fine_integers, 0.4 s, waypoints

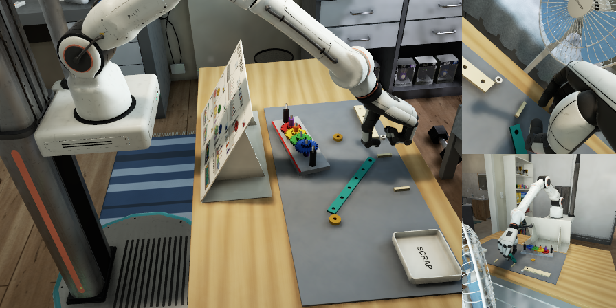R 822 -92 62, -3 -7 -100, 99 10 -4, 13, tips 24 42 154, 25 91 156, 9 61 105, -14 57 93, -30 55 85. Base. Camera 427 -1044 842, -2 78 -63, 100 -3 -7
82236,-9206,6210,20924,23127,-1154,1335,2431,4183,15430,2475,9148,15650,916,6147,10540,-1379,5678,9345,-3032,5539,8454,0,0,0

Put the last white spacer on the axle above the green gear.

85326,-1398,6865,15853,27443,555,1347,2445,4276,15425,2470,9157,15641,913,6158,10563,-1381,5677,9350,-3003,5544,8467,4,2,0
